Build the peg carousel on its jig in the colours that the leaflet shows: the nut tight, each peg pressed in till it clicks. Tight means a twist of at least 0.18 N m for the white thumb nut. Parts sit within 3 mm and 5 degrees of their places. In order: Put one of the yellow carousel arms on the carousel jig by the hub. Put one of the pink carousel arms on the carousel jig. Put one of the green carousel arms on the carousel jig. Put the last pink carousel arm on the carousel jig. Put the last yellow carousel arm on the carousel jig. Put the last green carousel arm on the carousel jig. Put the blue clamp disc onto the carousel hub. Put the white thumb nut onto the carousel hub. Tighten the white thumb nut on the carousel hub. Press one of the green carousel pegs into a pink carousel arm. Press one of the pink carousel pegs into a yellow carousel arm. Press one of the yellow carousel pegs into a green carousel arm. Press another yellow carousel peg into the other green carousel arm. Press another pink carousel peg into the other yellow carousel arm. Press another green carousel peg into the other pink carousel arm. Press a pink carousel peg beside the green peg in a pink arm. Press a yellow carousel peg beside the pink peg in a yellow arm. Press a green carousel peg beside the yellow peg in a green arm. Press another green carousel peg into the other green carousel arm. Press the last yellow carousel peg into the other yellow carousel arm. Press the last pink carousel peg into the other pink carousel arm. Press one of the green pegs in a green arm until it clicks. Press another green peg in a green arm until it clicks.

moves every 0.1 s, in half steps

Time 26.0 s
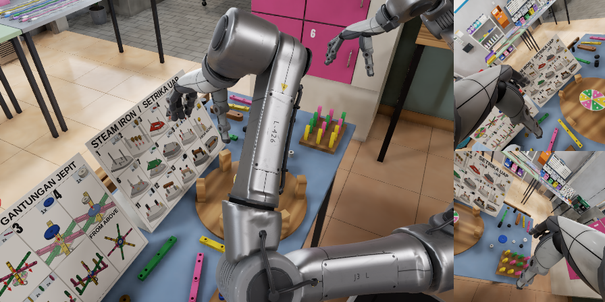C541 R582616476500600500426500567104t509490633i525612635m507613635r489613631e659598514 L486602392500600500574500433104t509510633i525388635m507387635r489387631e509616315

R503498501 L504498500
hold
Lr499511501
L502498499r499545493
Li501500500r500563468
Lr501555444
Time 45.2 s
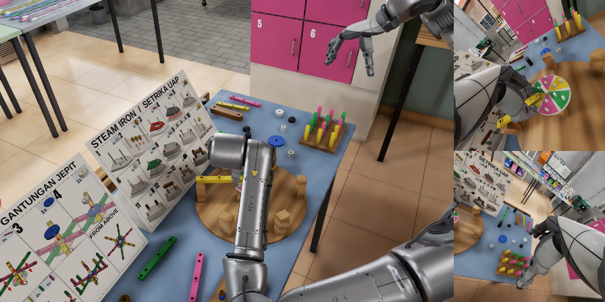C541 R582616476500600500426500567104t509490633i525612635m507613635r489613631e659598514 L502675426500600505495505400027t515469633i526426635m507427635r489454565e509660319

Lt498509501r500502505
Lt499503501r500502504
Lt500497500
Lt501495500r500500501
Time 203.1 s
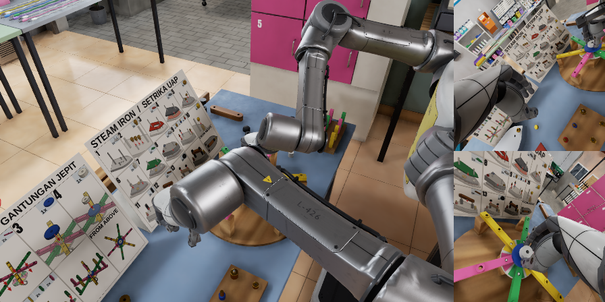C541 R513667427500600500469500595023t515528634i526568635m507567635r489546560e562588476 L477638353500600500561500421032t515473634i525425635m507425635r489456571e565590285

R503500501t498511498
Rt498511497
Rt499506499i500497500m500499500
Rt500501500i500499500m500499500
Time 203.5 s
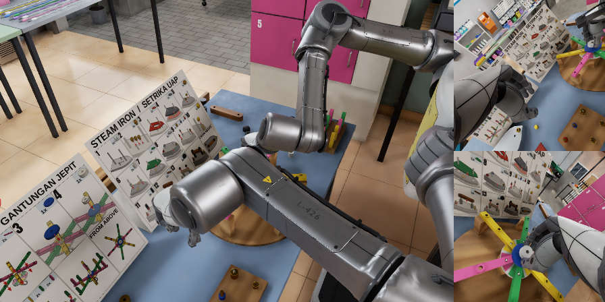C541 R513667427500600500469500595023t515528634i526568635m507567635r489546560e562588476 L477638353500600500561500421032t515473634i525425635m507425635r489456571e565590285

Rt500499500i500501500m500501500
hold
Rt500499500i500502500m500502500
Rm500502500
Rt499496500i500504500m500504500
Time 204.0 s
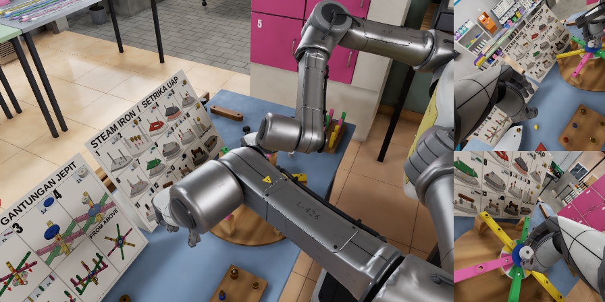C541 R513667427500600500469500595028t514525635i526570635m507569635r489546560e562588476 L477638353500600500561500421032t515473634i525425635m507425635r489456571e565590285

Rt499493499i500508500m500510500r500498504
Rt499492499i500511500m500512500r500499506
Rt499496499r500499506
Rt500500501r500499506
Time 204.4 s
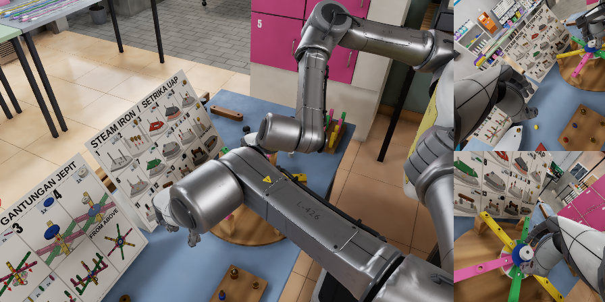C541 R513668427500600500469500595047t513518634i526581635m507581635r489545567e562588476 L477638353500600500561500421032t515473634i525425635m507425635r489456571e565590285

Rt500502500i500502500r500499505
Rr500499504
hold
R503498501500494500500
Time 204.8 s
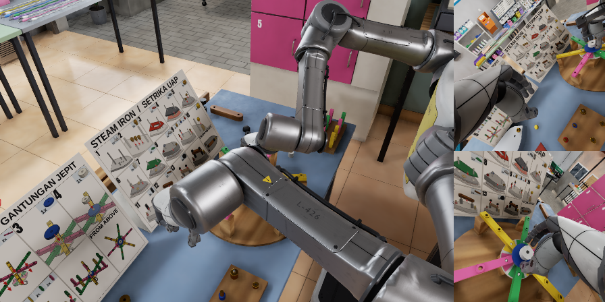C541 R513668427500600500468500595046t514520634i526582635m507582635r489544571e562588476 L477638353500600500561500421032t515473634i525425635m507425635r489456571e565590285

R503498501500474500500
R501498502500450500500
R501498502498426501500
R502498499498410501500e514488569
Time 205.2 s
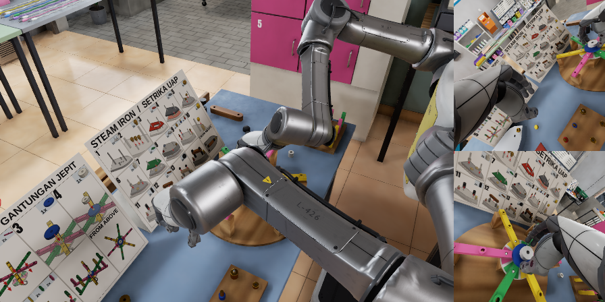C541 R512668427501600501431500572046t514520634i526582635m507582635r489544571e563586484 L477638353500600500561500421032t515473634i525425635m507425635r489456571e565590285

R502498499498406501500e516490577
R502498499498404501500e518500584
R502498499498402501500e521508588
R503498501498402501500e525514584
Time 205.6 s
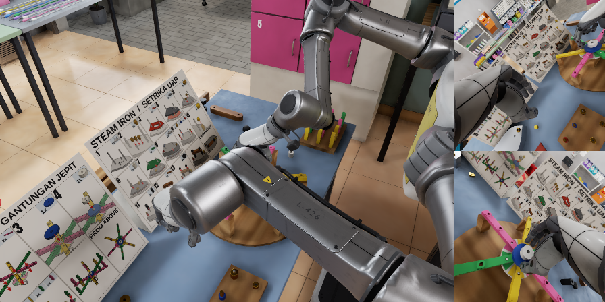C541 R512668426500600502400500507046t514520634i526582635m507582635r489544571e567585501 L477638353500600500561500421032t515473634i525425635m507425635r489456571e565590285

R503498501498404501500e525514578
R503498501497404499500e524506562
R504498499497404499500e522486535
R504498499496412499500e516460503
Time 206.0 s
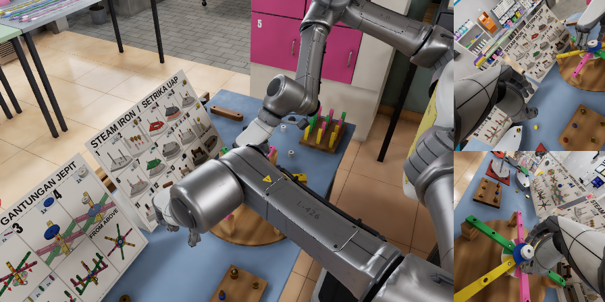C541 R513668426500600502421502438046t514520634i526582635m507582635r489544571e572584513 L477638353500600500561500421032t515473634i525425635m507425635r489456571e565590285

R504496499496430499500e511436469
R501492502496448501500e506440454
R498494501498456501500e496498489
R500496500500454500500e482578537
